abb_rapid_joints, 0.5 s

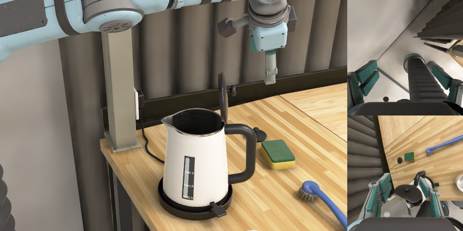R joints -30 114 34 157 -73 8, 391 -654 1287, 55 9 -83, -72 -45 -53, 70. L joints 102 0 12 0 -114 0, 551 212 1298, 0 0 -100, 0 -100 0, 120. Torso joints 502. Camera -447 -845 1654, 78 36 -51, 42 -91 0
T_ROB_R: MoveAbsJ [-29.8,113.8,34.5,157.4,-73.1,7.9], vmax, fine, tool0;
T_ROB_R: g_MoveTo 69.7;
T_ROB_L: MoveAbsJ [101.7,0.0,12.4,0.0,-114.0,0.0], vmax, fine, tool0;
T_ROB_L: g_MoveTo 120.0;
Set_torso [502.4];

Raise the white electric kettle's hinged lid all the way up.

T_ROB_R: MoveAbsJ [-30.0,114.0,34.4,157.3,-72.7,7.8], vmax, fine, tool0;
T_ROB_L: MoveAbsJ [101.8,0.0,12.2,0.0,-113.9,0.0], vmax, fine, tool0;
